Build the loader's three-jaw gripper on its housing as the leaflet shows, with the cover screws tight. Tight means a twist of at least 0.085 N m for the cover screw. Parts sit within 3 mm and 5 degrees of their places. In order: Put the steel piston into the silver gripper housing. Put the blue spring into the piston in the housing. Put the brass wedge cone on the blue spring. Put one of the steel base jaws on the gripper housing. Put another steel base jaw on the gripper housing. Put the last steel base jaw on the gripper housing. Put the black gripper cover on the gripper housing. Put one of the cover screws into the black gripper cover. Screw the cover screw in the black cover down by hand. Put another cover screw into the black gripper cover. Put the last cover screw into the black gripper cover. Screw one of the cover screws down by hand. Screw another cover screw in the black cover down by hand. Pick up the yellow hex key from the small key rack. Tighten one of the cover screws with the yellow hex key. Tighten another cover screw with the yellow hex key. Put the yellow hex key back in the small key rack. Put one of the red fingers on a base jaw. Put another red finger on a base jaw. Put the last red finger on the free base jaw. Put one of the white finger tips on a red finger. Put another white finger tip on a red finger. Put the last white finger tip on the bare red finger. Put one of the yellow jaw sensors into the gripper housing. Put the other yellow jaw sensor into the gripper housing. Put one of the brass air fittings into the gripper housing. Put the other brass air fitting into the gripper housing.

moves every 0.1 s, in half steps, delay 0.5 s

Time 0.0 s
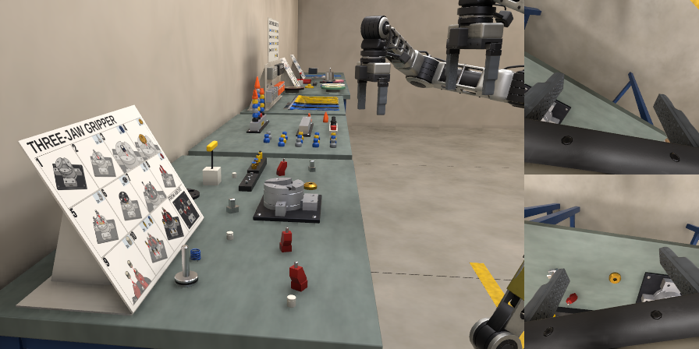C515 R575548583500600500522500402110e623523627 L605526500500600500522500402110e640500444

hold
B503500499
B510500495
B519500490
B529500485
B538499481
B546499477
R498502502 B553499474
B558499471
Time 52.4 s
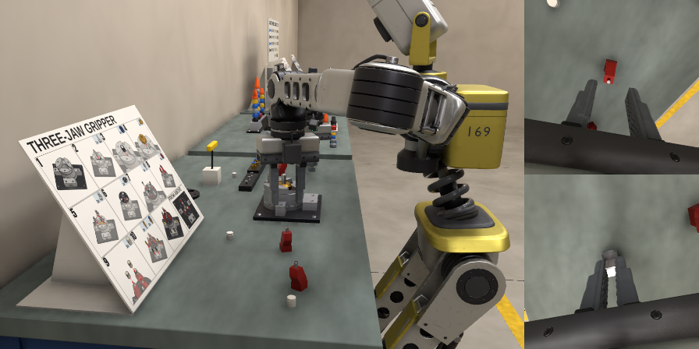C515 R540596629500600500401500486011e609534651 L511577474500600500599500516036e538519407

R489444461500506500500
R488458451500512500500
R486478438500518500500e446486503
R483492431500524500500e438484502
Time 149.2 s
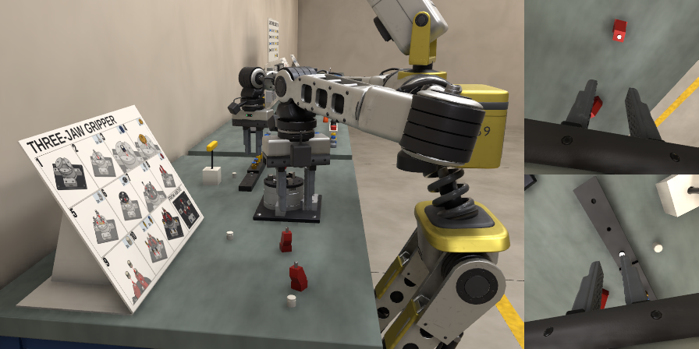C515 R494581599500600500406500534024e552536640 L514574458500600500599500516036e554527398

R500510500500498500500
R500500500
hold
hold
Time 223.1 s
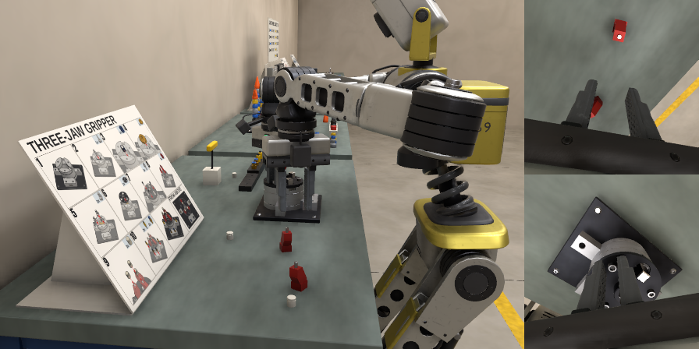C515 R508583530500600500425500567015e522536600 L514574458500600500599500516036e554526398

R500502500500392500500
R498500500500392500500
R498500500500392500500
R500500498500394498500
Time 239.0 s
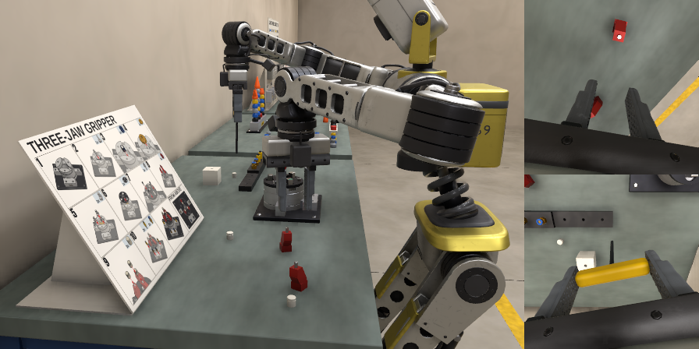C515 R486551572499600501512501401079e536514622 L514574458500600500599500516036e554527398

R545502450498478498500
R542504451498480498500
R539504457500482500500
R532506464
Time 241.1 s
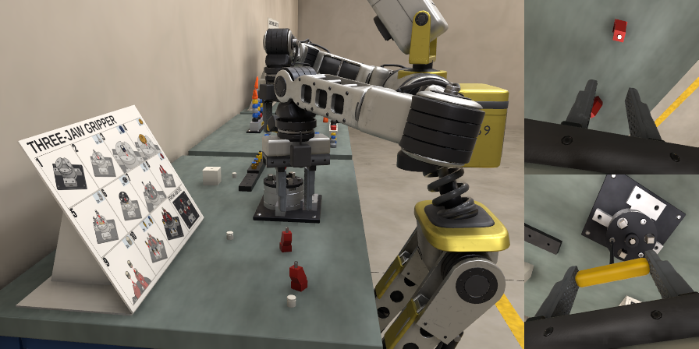C515 R510557546500600501554501416079e531513614 L514574458500600500599500516036e554527398

R498500498
hold
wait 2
R502502500
hold
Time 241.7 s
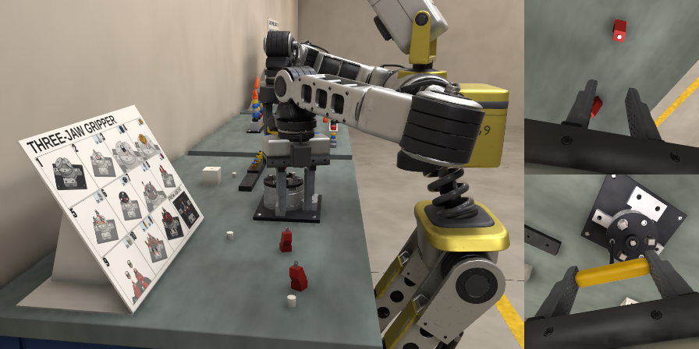C515 R510558546500600501554501416079e531514614 L514574458500600500599500516036e554527398

R500504502
R500504502
R502506500
hold
R500504500
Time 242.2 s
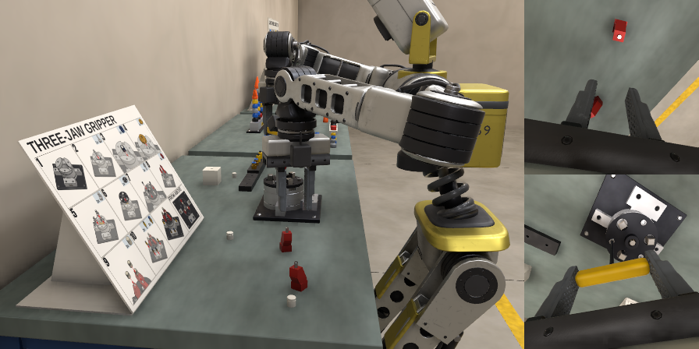C515 R510558546500600501554501416079e531514614 L514574458500600500599500516036e554527398

hold
hold
hold
R502506500500506500500e502494500
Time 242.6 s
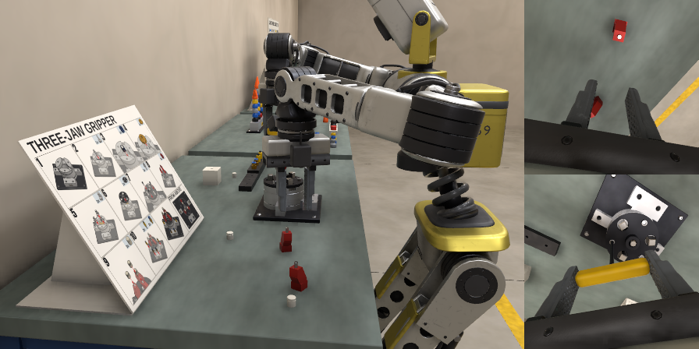C515 R510559546499600501554501416079e531514614 L514574458500600500599500516036e554527398

R502504500500516500500
R500504500500526498500
R500504500500532498500
R500504500500536498500
R502504500500538500500
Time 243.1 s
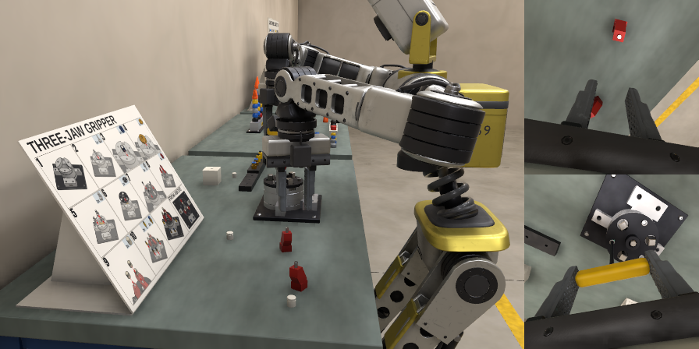C515 R510559546500600501554501416079e531514614 L514574458500600500599500516036e554527398

R502504500500538500500
R502506500500536500500
R502506500500536498500
R500504500500536498500
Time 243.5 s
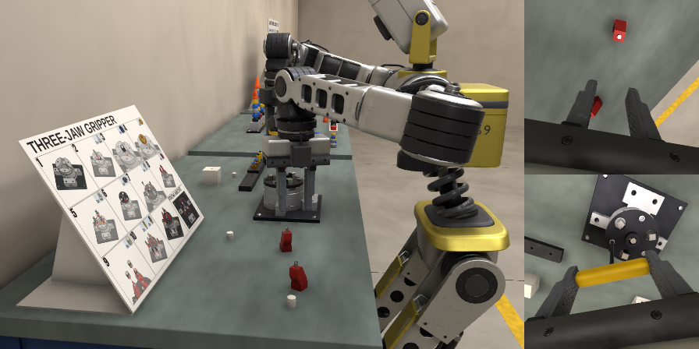C515 R510559546500600501539501408079e531513614 L514574458500600500599500516036e554527398

R502504500500536498500
R502504500500538498500e504490499
R502504500500538498500e504488499
R500504500500536498500
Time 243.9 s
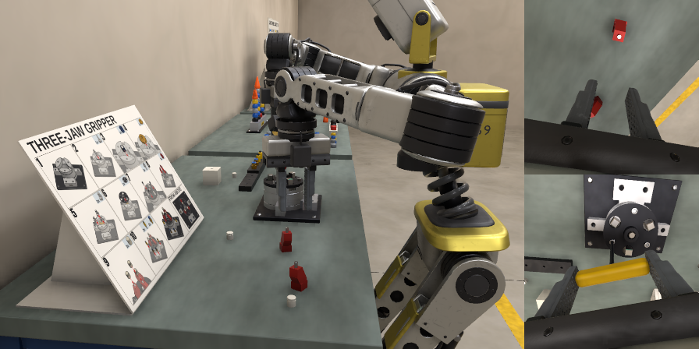C515 R510559546500600501512501401079e532512614 L514574458500600500599500516036e554527398

R502504500500536498500
R502504500500538498500
R502504500500538498500
R502504500500536498500
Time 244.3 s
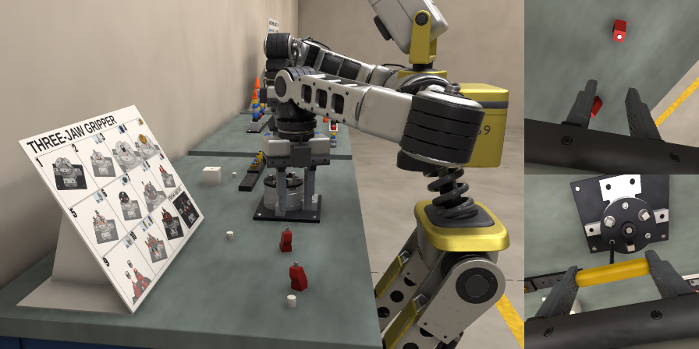C515 R510559546500600500485500401079e532510614 L514574458500600500599500516036e554527398

R502504498500536498500
R502504498500538498500
R502504498500538498500
R500504500500536498500
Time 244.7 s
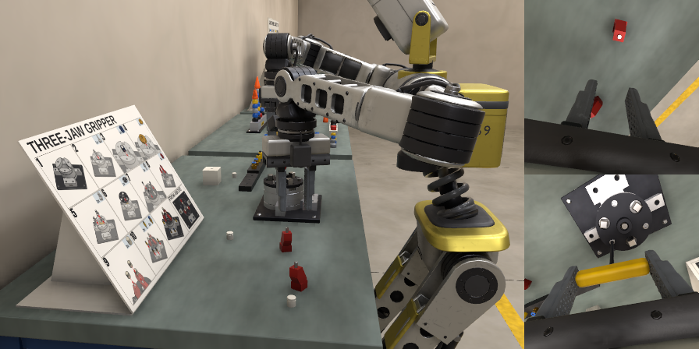C515 R510559546500600500459500409079e533509614 L514574458500600500599500516036e554527398

R500504500500536498500
R500504500500538498500e504488499
R502504500500538500500
R502504500500536500500
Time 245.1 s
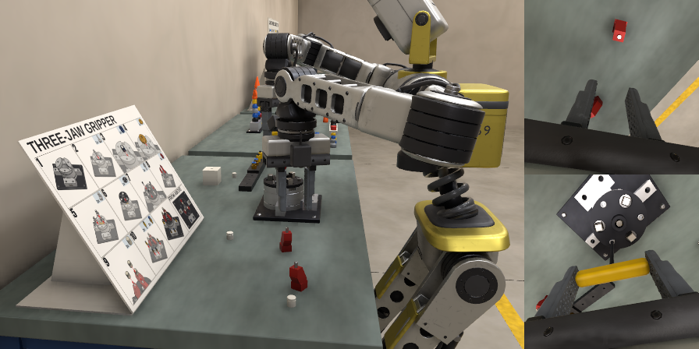C515 R510559546500600500435500424079e533507614 L514574458500600500599500516036e554527398

R500504500500536498500
R500504500500536498500
R500504500500530498500
R500506500500522500500
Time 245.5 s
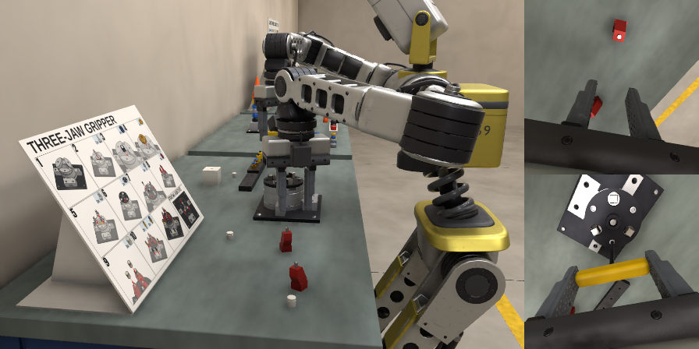C515 R510559546501600500417501444079e534506614 L514574458500600500599500516036e554527398

hold
hold
hold
R500504500500512498500
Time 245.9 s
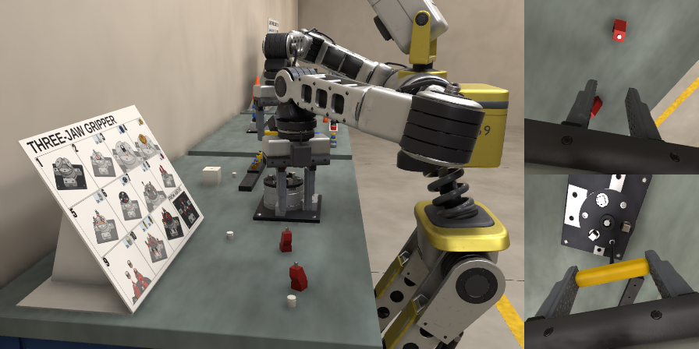C515 R510559546500600500404500471079e534504614 L514574458500600500599500516036e554527398

R500504500500522498500
R500504500500516500500
R502504500500506500500
hold
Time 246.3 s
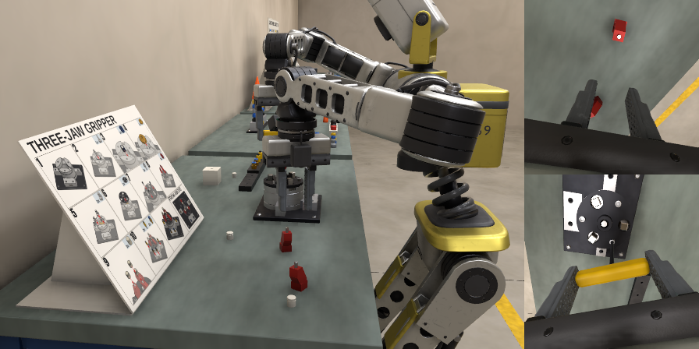C515 R510559546500600500403500477079e535503614 L514574458500600500599500516036e554527398

hold
R500504500500512498500
R500504500500522498500
R500504500500516498500
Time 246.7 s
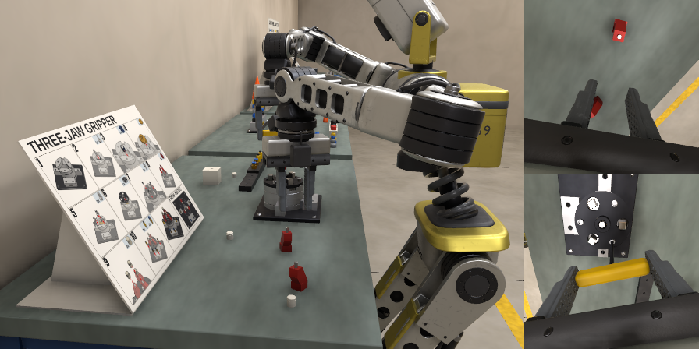C515 R510559546500600500401500487079e535503613 L514574458500600500599500516036e554527398

hold
hold
R502504500500512500500
R500504500500522500500
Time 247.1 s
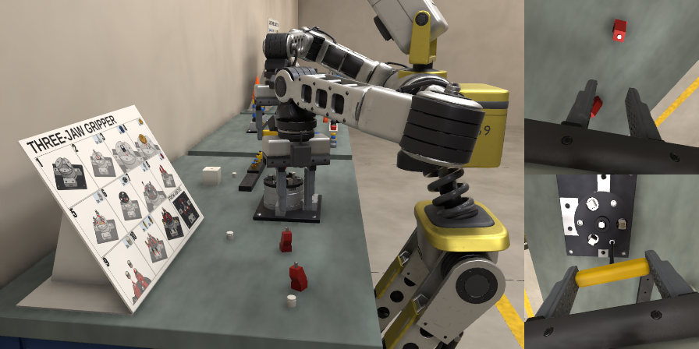C515 R510559546500600500400500491079e535503613 L514574458500600500599500516036e554527398

R500504500500516498500
R500504500500506498500
hold
hold
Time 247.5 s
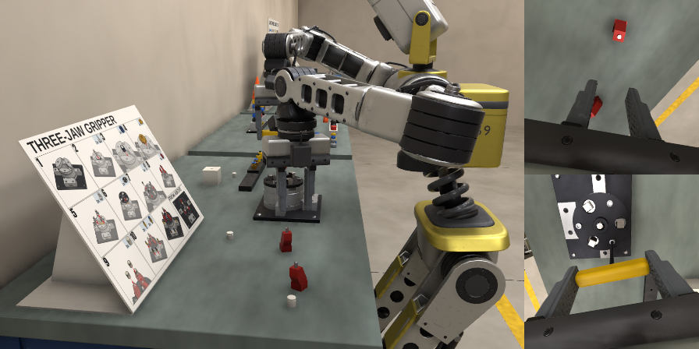C515 R510559546501600500400501499079e535502613 L514574458500600500599500516036e554527398

R500504500500512500500
R500504500500522500500e504490499
R500504500500516500500
hold
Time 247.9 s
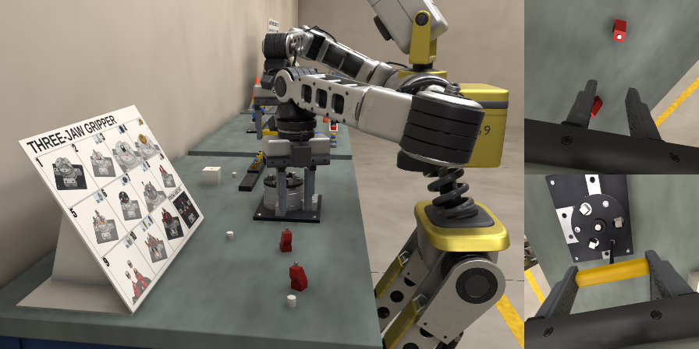C515 R510559545501600500400501509079e535502613 L514574458500600500599500516036e554527398

hold
R500504500500512498500
R500504498500522498500
R500504498500516500500
